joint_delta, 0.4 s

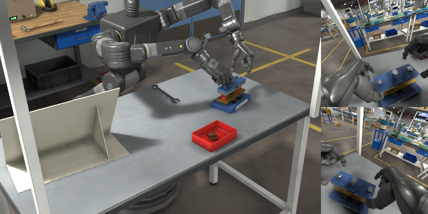R joints 114 37 -99 97 71 -53 79, 615 -71 134, 4 39 -92, 100 -4 3, 42, tips 15 8 125, 15 86 125, 7 44 74, -10 40 66, -21 39 60. L joints 126 33 -119 94 84 -38 73, 621 71 133, 2 -39 -92, -100 5 -4, 42, tips 15 -7 125, 15 -86 125, 6 -44 74, -10 -40 66, -21 -39 59. Torso joints 179. Base. Camera 1408 -1533 909, -54 69 -47, 80 60 -4

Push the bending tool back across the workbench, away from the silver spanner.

R510504502500514494490501t500500500i500500500m500500499r500500500l500500500 L506503506495518492483501t500499500i500500500m500500500r500500500l500501500 T499
